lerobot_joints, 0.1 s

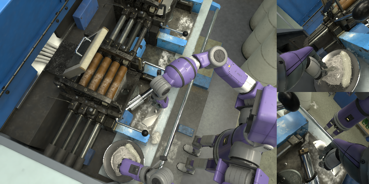R joints 123 14 -100 76 119 -92 -130, 473 -5 50, 55 15 -82, -82 -11 -56, 6, tips 15 37 124, 23 57 126, 6 58 125, -10 40 66. L joints 143 77 -119 119 64 -65 50, 468 334 72, 29 10 -95, -95 -5 -30, 0, tips 15 -33 124, 23 -47 125, 3 -45 125, -10 -43 56. Torso joints 540. Base. Camera 385 346 1067, 16 -34 -93, -92 -40 -1
{"right_j1.pos": 123.2, "right_j2.pos": 14.4, "right_j3.pos": -100.3, "right_j4.pos": 76.2, "right_j5.pos": 119.4, "right_j6.pos": -92.0, "right_j7.pos": -129.8, "right_grip.pos": 6, "right_thumb_x.pos": 14.7, "right_thumb_y.pos": 36.5, "right_thumb_z.pos": 124.1, "right_index_x.pos": 23.5, "right_index_y.pos": 57.0, "right_index_z.pos": 125.7, "right_middle_x.pos": 6.4, "right_middle_y.pos": 57.5, "right_middle_z.pos": 125.4, "right_ring_x.pos": -9.9, "right_ring_y.pos": 40.2, "right_ring_z.pos": 66.2, "left_j1.pos": 143.3, "left_j2.pos": 76.6, "left_j3.pos": -118.9, "left_j4.pos": 119.3, "left_j5.pos": 63.8, "left_j6.pos": -64.6, "left_j7.pos": 50.0, "left_grip.pos": 0, "left_thumb_x.pos": 14.9, "left_thumb_y.pos": -33.4, "left_thumb_z.pos": 123.7, "left_index_x.pos": 23.0, "left_index_y.pos": -47.4, "left_index_z.pos": 124.8, "left_middle_x.pos": 3.2, "left_middle_y.pos": -45.5, "left_middle_z.pos": 124.7, "left_ring_x.pos": -10.4, "left_ring_y.pos": -42.9, "left_ring_z.pos": 55.8, "t1.pos": 540.3, "forward.pos": 0.0, "left.pos": 0.0, "turn_left.pos": 0.0}

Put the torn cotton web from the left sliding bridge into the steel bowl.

{"right_j1.pos": 123.4, "right_j2.pos": 15.0, "right_j3.pos": -100.5, "right_j4.pos": 77.1, "right_j5.pos": 118.7, "right_j6.pos": -91.0, "right_j7.pos": -128.9, "right_grip.pos": 6, "right_thumb_x.pos": 14.7, "right_thumb_y.pos": 36.2, "right_thumb_z.pos": 124.2, "right_index_x.pos": 23.5, "right_index_y.pos": 56.9, "right_index_z.pos": 125.7, "right_middle_x.pos": 6.4, "right_middle_y.pos": 57.7, "right_middle_z.pos": 125.5, "right_ring_x.pos": -9.9, "right_ring_y.pos": 40.3, "right_ring_z.pos": 66.2, "left_j1.pos": 143.4, "left_j2.pos": 76.5, "left_j3.pos": -118.9, "left_j4.pos": 119.2, "left_j5.pos": 63.9, "left_j6.pos": -64.6, "left_j7.pos": 49.9, "left_grip.pos": 0, "left_thumb_x.pos": 17.1, "left_thumb_y.pos": -49.2, "left_thumb_z.pos": 118.5, "left_index_x.pos": 20.6, "left_index_y.pos": -39.0, "left_index_z.pos": 121.7, "left_middle_x.pos": 4.8, "left_middle_y.pos": -38.9, "left_middle_z.pos": 120.8, "left_ring_x.pos": -10.3, "left_ring_y.pos": -42.6, "left_ring_z.pos": 56.0, "t1.pos": 540.3, "forward.pos": 0.0, "left.pos": 0.0, "turn_left.pos": 0.0}
